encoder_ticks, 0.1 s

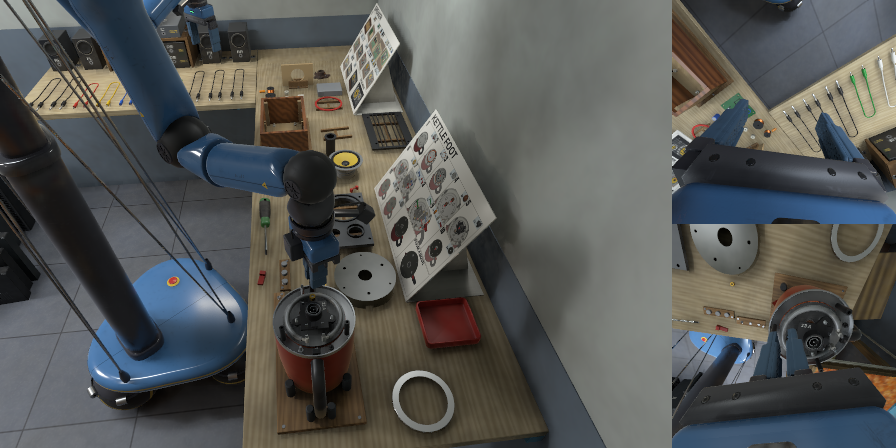R joints 82 18 92 0 -110 114, 140 -670 246, 0 0 -100, -29 -96 0, 13. L joints 12 18 97 0 -114 -3, 520 309 271, 0 0 -100, -16 99 0, 94. Torso joints 827. Base. Camera -157 -1033 841, 49 51 -70, 72 -69 0
2986,2252,3092,2047,800,3349,13,2184,2249,3148,2048,747,2016,94,827,0,0,2048

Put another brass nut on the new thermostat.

2966,2235,3123,2047,786,3119,22,2184,2249,3148,2048,747,2016,94,827,0,0,2048
